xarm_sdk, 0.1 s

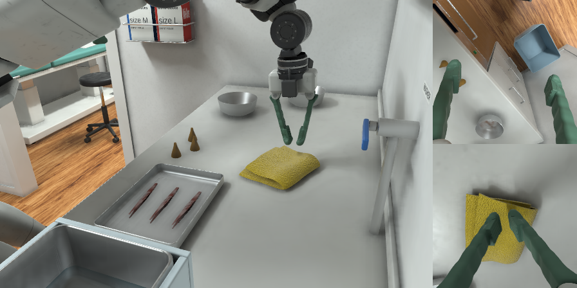R 728 -360 964, 6 -6 -100, 69 -71 9, 12. L 355 18 1186, 0 0 -100, 0 100 0, 124. Camera 270 -977 1318, 35 83 -44, 92 -40 -3
right.set_servo_cartesian([727.7, -359.7, 964.4, 174.9, -0.2, 44.2])
right.set_gripper_position(79)
left.set_servo_cartesian([355.2, 18.1, 1185.9, 180.0, -0.1, -180.0])
left.set_gripper_position(850)

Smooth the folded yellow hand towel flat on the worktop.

right.set_servo_cartesian([726.9, -359.6, 964.5, 174.6, -0.2, 44.1])
left.set_servo_cartesian([354.6, 18.4, 1186.1, 180.0, 0.0, -180.0])
